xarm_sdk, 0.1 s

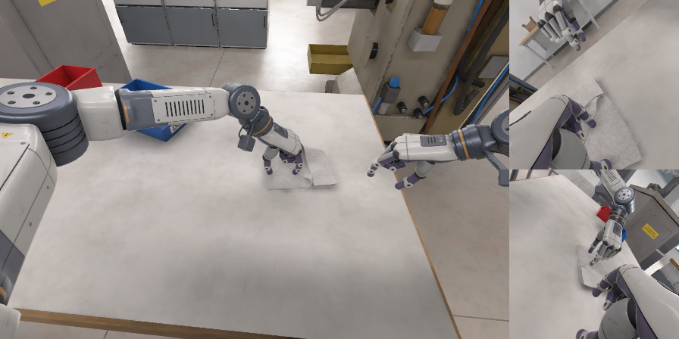R 517 -259 64, 6 24 -97, 26 93 25, 34, tips 15 13 124, 15 80 125, 6 43 75, -10 41 66, -22 39 60. L 568 -31 16, 1 -1 -100, -7 100 -1, 32, tips 15 -14 124, 15 -79 126, 6 -43 74, -10 -40 66, -21 -39 59. Base. Camera 128 6 490, 68 5 -73, 8 -100 0
right.set_servo_cartesian([517.0, -259.5, 64.1, 165.5, -0.3, 164.4])
right.set_gripper_position(298)
right.move_thumb(15.0, 13.1, 124.2)
right.move_index(15.3, 80.0, 125.0)
right.move_middle(6.2, 43.5, 74.5)
right.move_ring(-9.9, 40.6, 66.1)
right.move_little(-21.6, 39.3, 59.7)
left.set_servo_cartesian([568.2, -31.2, 15.9, -179.7, 0.5, -176.0])
left.set_gripper_position(284)
left.move_thumb(14.8, -14.3, 124.4)
left.move_index(15.1, -79.3, 125.7)
left.move_middle(6.4, -43.5, 73.9)
left.move_ring(-9.7, -40.4, 65.8)
left.move_little(-21.5, -39.2, 59.2)
base.move(0.0, 0.0, 0.0)

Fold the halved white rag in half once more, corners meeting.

right.set_servo_cartesian([518.0, -259.5, 63.3, 165.5, -0.4, 164.4])
right.set_gripper_position(300)
right.move_thumb(15.1, 12.9, 124.2)
right.move_index(15.4, 79.5, 125.0)
right.move_middle(6.2, 43.5, 74.8)
right.move_ring(-9.9, 40.7, 66.1)
right.move_little(-21.5, 39.3, 59.7)
left.set_servo_cartesian([569.0, -30.7, 8.8, -179.7, 0.3, -176.0])
left.set_gripper_position(270)
left.move_thumb(15.7, -15.8, 124.4)
left.move_index(15.0, -78.8, 124.6)
left.move_middle(6.4, -43.4, 73.7)
left.move_ring(-10.5, -39.8, 65.6)
left.move_little(-21.3, -39.2, 59.2)
base.move(0.0, 0.1, 0.0)
